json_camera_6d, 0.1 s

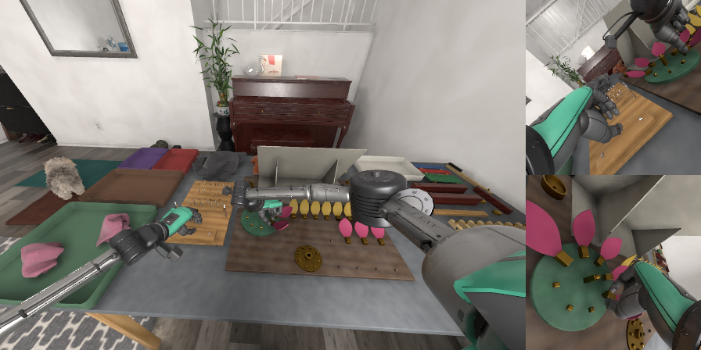R 31 171 669, 21 86 46, 62 -48 62, 3, tips 15 33 124, 16 57 126, 7 45 63, -10 43 56, -22 41 51. L -235 177 612, 12 49 86, -32 84 -44, 15, tips 15 -31 125, 21 -62 126, 4 -62 126, -12 -62 122, -28 -65 109. Base. Camera 591, 2 -80 -60
{"right": {"position": [0.031, 0.171, 0.669], "rotation": [-0.753, -0.157, 0.639, 0.624, -0.481, 0.616], "gripper": 0.003, "thumb": [0.015, 0.033, 0.124], "index": [0.016, 0.057, 0.126], "middle": [0.007, 0.045, 0.063], "ring": [-0.010, 0.043, 0.056], "little": [-0.022, 0.041, 0.051]}, "left": {"position": [-0.235, 0.177, 0.612], "rotation": [0.939, 0.222, -0.264, -0.321, 0.840, -0.437], "gripper": 0.015, "thumb": [0.015, -0.031, 0.125], "index": [0.021, -0.062, 0.126], "middle": [0.004, -0.062, 0.126], "ring": [-0.012, -0.062, 0.122], "little": [-0.028, -0.065, 0.109]}, "base": [0.000, 0.000, 0.000]}

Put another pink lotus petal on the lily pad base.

{"right": {"position": [0.030, 0.172, 0.669], "rotation": [-0.754, -0.157, 0.638, 0.620, -0.489, 0.613], "gripper": 0.000, "thumb": [0.017, 0.051, 0.117], "index": [0.019, 0.036, 0.117], "middle": [0.007, 0.045, 0.063], "ring": [-0.010, 0.043, 0.056], "little": [-0.021, 0.041, 0.052]}, "left": {"position": [-0.235, 0.177, 0.612], "rotation": [0.939, 0.222, -0.264, -0.321, 0.840, -0.436], "gripper": 0.015, "thumb": [0.015, -0.032, 0.125], "index": [0.021, -0.062, 0.126], "middle": [0.004, -0.062, 0.125], "ring": [-0.012, -0.062, 0.122], "little": [-0.028, -0.064, 0.109]}, "base": [0.000, 0.000, 0.000]}
